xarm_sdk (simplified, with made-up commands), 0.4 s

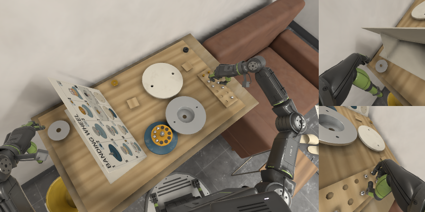R 592 -290 55, 0 0 -100, 58 81 0, 11, tips 18 28 106, 18 65 108, 7 43 74, -10 40 66, -22 39 59. L 450 522 220, 0 -1 -100, -100 9 0, 96, tips 15 12 123, 21 -106 124, 4 -106 125, -13 -107 122, -28 -104 102. Base. Camera 201 222 904, 37 -19 -91, -30 -95 8
right.set_servo_cartesian([591.7, -289.9, 55.4, 179.8, -0.1, 144.6])
right.set_gripper_position(96)
right.move_thumb(18.0, 28.4, 106.3)
right.move_index(17.6, 65.3, 107.9)
right.move_middle(6.7, 43.2, 73.9)
right.move_ring(-10.1, 40.0, 65.8)
right.move_little(-21.6, 39.4, 59.4)
left.set_servo_cartesian([450.0, 521.6, 219.5, -179.9, -0.6, -94.9])
left.set_gripper_position(850)
left.move_thumb(15.0, 12.0, 123.1)
left.move_index(21.1, -105.6, 124.2)
left.move_middle(4.0, -106.2, 125.3)
left.move_ring(-12.5, -106.9, 121.5)
left.move_little(-28.1, -104.4, 102.2)
base.move(0.0, 0.0, 0.0)

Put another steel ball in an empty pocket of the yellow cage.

right.set_servo_cartesian([601.7, -309.9, 45.9, 180.0, 0.4, 144.1])
right.move_thumb(17.9, 28.4, 106.3)
right.move_index(16.9, 64.8, 108.1)
right.move_middle(6.6, 43.2, 74.0)
right.move_ring(-10.1, 39.9, 65.7)
right.move_little(-21.7, 39.3, 58.9)
left.set_servo_cartesian([449.8, 521.5, 219.7, -179.9, -0.5, -94.9])
base.move(0.1, -0.1, 0.0)
